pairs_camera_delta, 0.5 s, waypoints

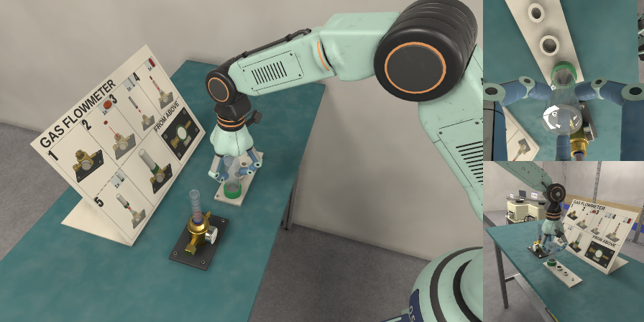R -23 28 870, -1 72 69, 35 65 -67, 31, tips 0 -24 132, 20 11 131, -20 11 132. Camera 704, 0 -72 -69

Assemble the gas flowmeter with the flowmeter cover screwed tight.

position x=+0 y=-22 z=-21 rotation rx=+0.0 ry=-0.1 rz=-0.6 grip=-15 thumb thumb_x=+0 thumb_y=+5 thumb_z=-3 index index_x=-7 index_y=-5 index_z=-4 middle middle_x=+8 middle_y=-4 middle_z=-4
